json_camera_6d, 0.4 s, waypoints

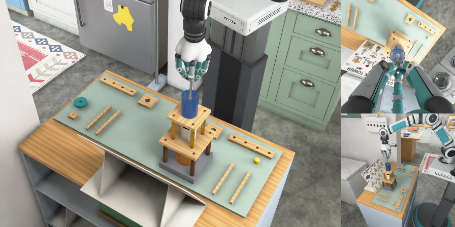R 66 -119 1371, -1 68 73, 51 63 -58, 3, tips 0 -10 147, 9 -3 148, 5 8 148, -6 7 146, -9 -3 146. Base. Camera 1333, 2 -70 -71
{"arm": {"position": [0.066, -0.119, 1.371], "rotation": [0.861, -0.369, 0.351, 0.509, 0.633, -0.584], "gripper": 0.003, "thumb": [0.000, -0.010, 0.147], "index": [0.009, -0.003, 0.148], "middle": [0.005, 0.008, 0.148], "ring": [-0.006, 0.007, 0.146], "little": [-0.009, -0.003, 0.146]}, "base": [0.000, 0.000, 0.000]}

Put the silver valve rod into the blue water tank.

{"arm": {"position": [0.067, -0.106, 1.383], "rotation": [0.861, -0.369, 0.351, 0.509, 0.632, -0.584], "gripper": 0.000, "thumb": [0.000, -0.001, 0.143], "index": [0.001, -0.001, 0.143], "middle": [-0.003, -0.001, 0.142], "ring": [0.001, -0.003, 0.139], "little": [0.002, 0.001, 0.139]}, "base": [0.000, 0.000, 0.000]}
